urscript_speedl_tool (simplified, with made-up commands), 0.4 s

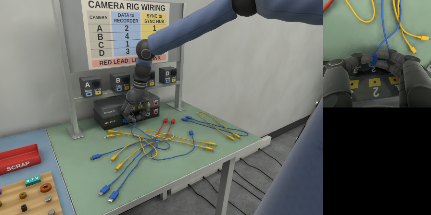R -133 463 961, -19 98 2, -82 -15 -55, 9, tips 0 -23 160, 15 7 161, -15 9 161. Base. Camera 1296, 1 38 93, 100 -2 0

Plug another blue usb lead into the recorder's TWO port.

speedl(in_tool([-0.002, -0.009, 0.000, 0.00, 0.00, 0.00]), a=5)
rq_move(255)
set_thumb([0.000, 0.000, 0.000])
set_index([0.000, 0.000, 0.000])
set_middle([0.000, 0.000, 0.000])
set_base([0.000, 0.000, 0.000])
